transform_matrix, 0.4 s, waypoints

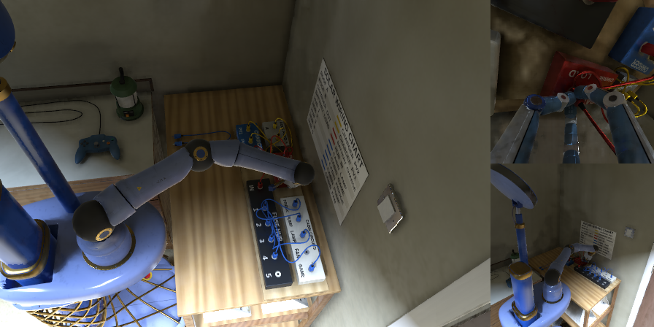R 681 226 846, 4 53 -85, 8 85 53, 3, tips 0 -2 142, 12 4 145, -12 4 145. Base. Camera 350 -536 2098, 12 55 -83, 99 -15 4
matrix: -0.996 0.082 0.039 0.681 0.090 0.845 0.527 0.226 0.010 0.528 -0.849 0.846; gripper: 0.003; thumb: 0.000 -0.002 0.142; index: 0.012 0.004 0.145; middle: -0.012 0.004 0.145
base: 0.000 0.000 0.000

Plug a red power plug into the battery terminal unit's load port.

matrix: -0.998 0.047 0.030 0.669 0.055 0.909 0.414 0.229 -0.008 0.415 -0.910 0.890; gripper: 0.009; thumb: 0.000 -0.006 0.142; index: 0.015 0.006 0.145; middle: -0.016 0.006 0.144
